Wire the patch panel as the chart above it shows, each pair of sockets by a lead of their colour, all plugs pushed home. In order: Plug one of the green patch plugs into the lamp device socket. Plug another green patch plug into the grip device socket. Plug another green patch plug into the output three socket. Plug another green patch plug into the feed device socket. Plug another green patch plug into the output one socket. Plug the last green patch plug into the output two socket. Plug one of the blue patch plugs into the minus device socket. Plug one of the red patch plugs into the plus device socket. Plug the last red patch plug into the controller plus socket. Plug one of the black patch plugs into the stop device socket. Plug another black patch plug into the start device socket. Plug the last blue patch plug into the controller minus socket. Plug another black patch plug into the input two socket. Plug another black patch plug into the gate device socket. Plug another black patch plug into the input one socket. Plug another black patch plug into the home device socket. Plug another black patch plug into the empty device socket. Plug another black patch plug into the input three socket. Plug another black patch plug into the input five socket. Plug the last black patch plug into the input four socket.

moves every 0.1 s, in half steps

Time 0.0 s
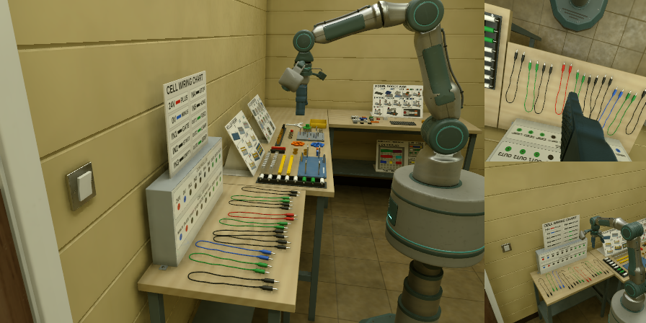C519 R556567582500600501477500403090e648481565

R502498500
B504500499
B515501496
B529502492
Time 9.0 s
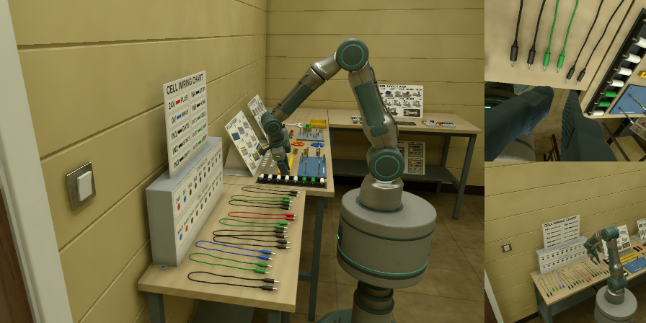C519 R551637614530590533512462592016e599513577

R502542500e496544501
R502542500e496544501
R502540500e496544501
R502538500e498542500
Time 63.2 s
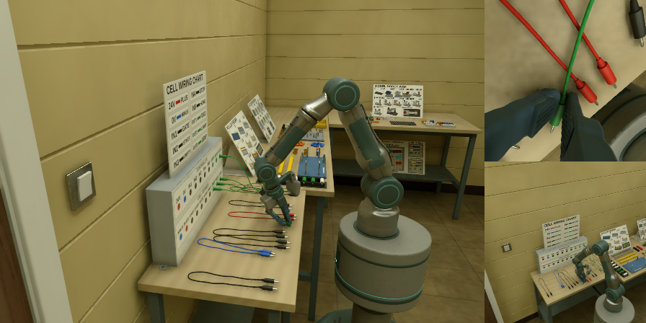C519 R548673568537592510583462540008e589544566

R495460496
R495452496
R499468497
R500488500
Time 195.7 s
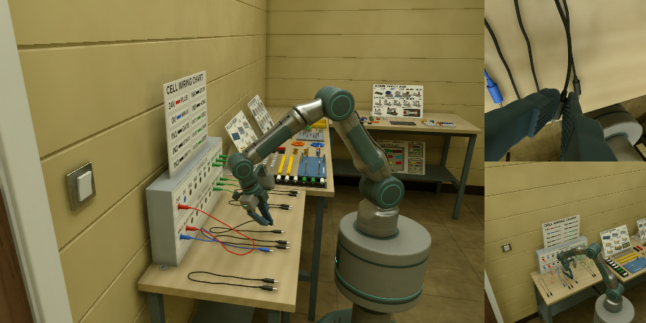C519 R527658542540591513555465576008e580551554

R462486499495568504500
R466488499496568504500
R466490496497568505500
R466490496497568505500
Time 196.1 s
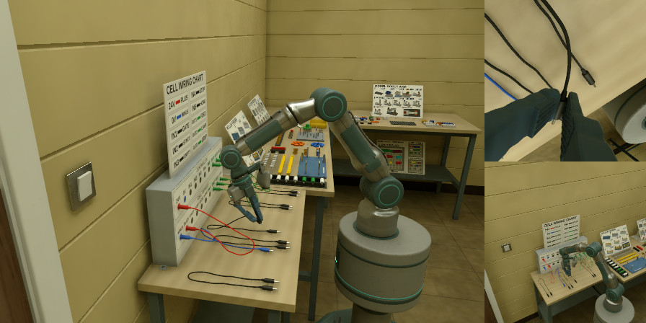C519 R518655541538592490586469540008e577552560

R465490498499568504500
R463490500499568506500
R462492500499566506500
R464492501500566506500
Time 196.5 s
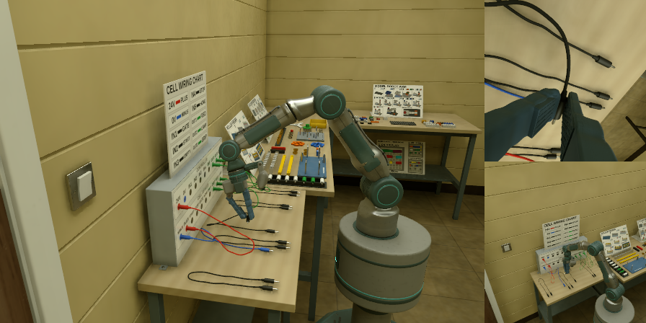C519 R509654541526593474596472493008e578551564

R462492502501568506500
R463490502502568506500
R463492500502568506500
R462492501503568505500
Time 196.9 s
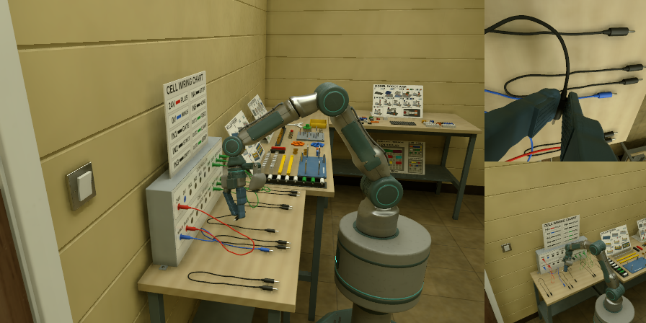C519 R501653541507594467581475446008e581549566

R461492505502568506500
R460492508503568506500
R458494508503568502500
R456494506503568502500
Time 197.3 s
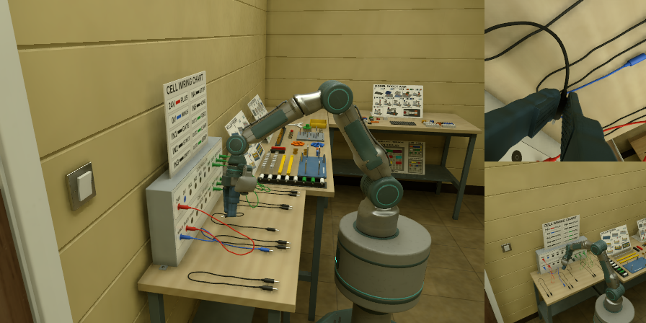C519 R491652542488595470545479413008e584547566

R454496506505568502500
R452498508505566504500
R446502509504562503500
R443504511504554502500
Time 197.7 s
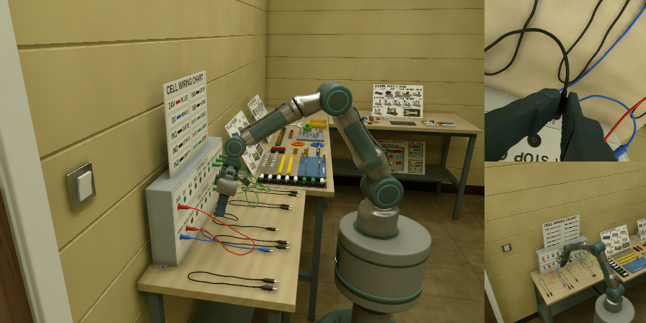C519 R480652544476595483499482402008e582549564

R452504509502532500500
R467500507500512500500
R483498505500502502500
hold
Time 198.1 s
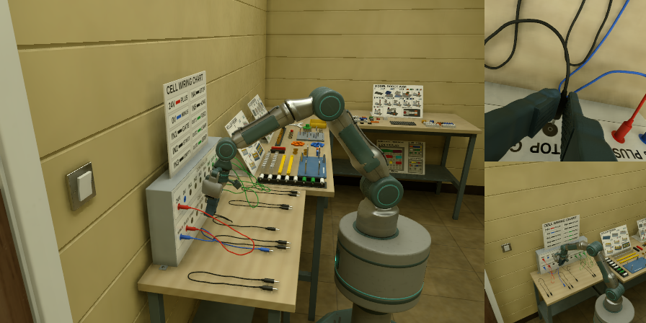C519 R472653545474596488484483403008e576552563

hold
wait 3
R502496502
hold
hold
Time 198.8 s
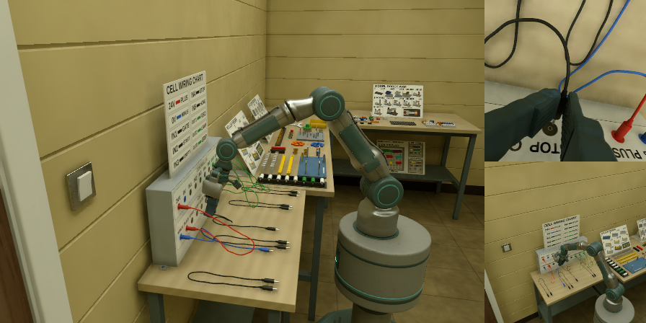C519 R472653545473596488484483403008e577552562

R499496504
R493496506
R491496504
R491498504
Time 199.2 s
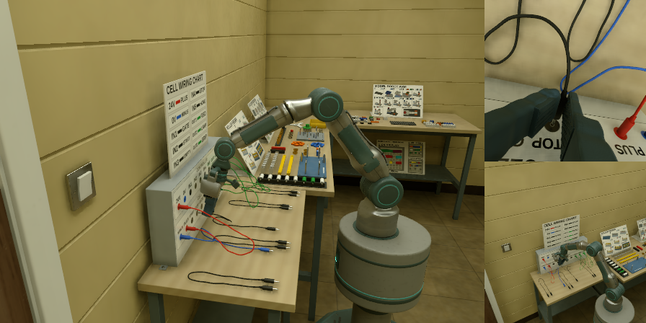C519 R470653546473596488484483403008e576553563

R491498504
R489498504
R492496502
hold
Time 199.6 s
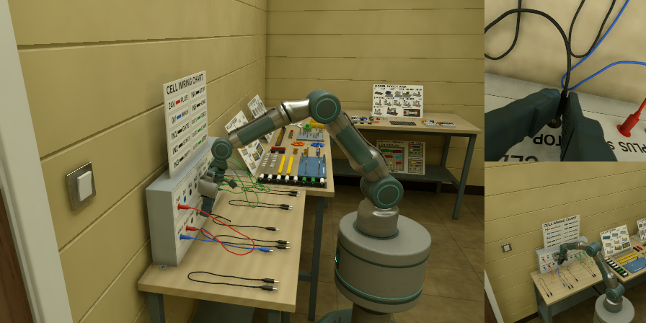C519 R468653546474596488484483403008e574555563

hold
R500496502
hold
R493496504
R485496505
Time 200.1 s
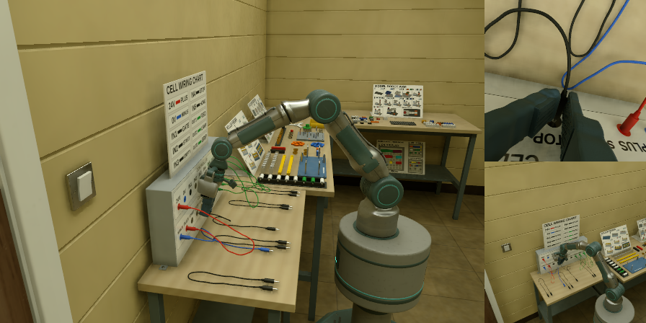C519 R468653546474596488485483403008e573555563

R481498506
R483500506
hold
hold
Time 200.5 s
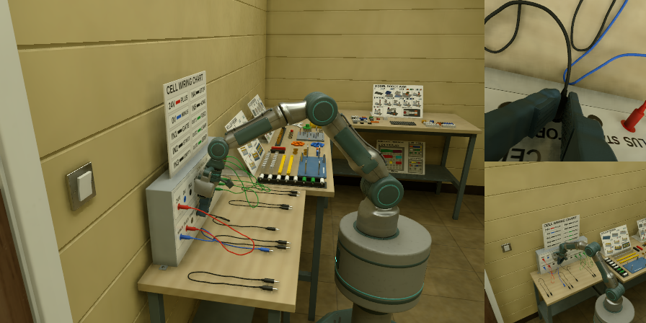C519 R466653547474596487484483403008e571557563

R498496502
R502494502
hold
hold
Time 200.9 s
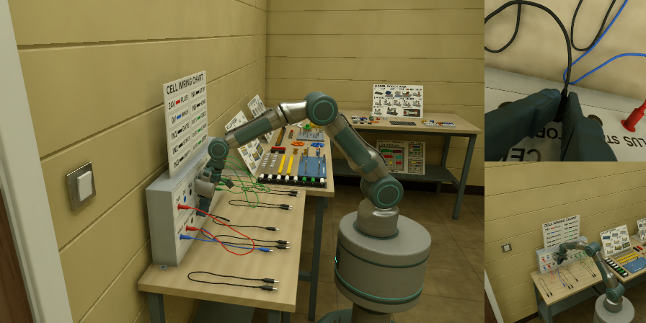C519 R466653547474596487484483403008e571556563

R503494504500500502510
hold
hold
hold
